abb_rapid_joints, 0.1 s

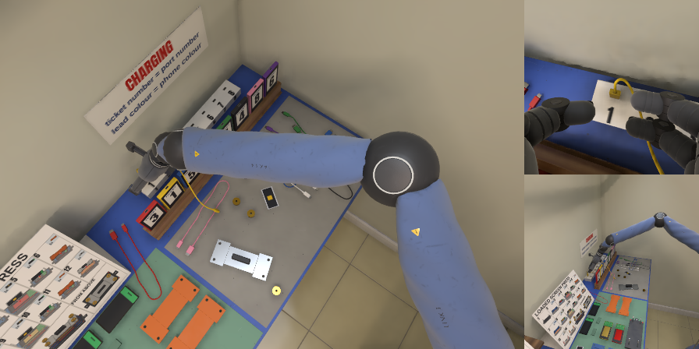R joints -19 113 -16 74 -28 19 -136, 695 -1033 919, 48 -17 -86, -56 -82 -15, 33, tips 0 -28 159, 15 28 160, -15 26 160. Torso joints 595. Base. Camera 427 -610 1880, -8 -35 -94, -98 19 1
MoveAbsJ [-19.0,113.0,-15.8,74.5,-28.4,19.2,-136.4], vmax, fine, tool0;
g_MoveTo 32.6;
Set_thumb [0.0,-28.0,158.6];
Set_index [15.2,28.0,159.8];
Set_middle [-15.2,26.1,160.0];
Set_torso [595.5];
Set_base [0.0,0.0,0.0];

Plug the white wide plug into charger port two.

MoveAbsJ [-19.1,113.3,-15.7,74.1,-28.7,20.2,-136.4], vmax, fine, tool0;
g_MoveTo 32.3;
Set_thumb [0.0,-28.1,158.3];
Set_index [15.2,27.1,159.8];
Set_middle [-15.2,25.5,159.9];
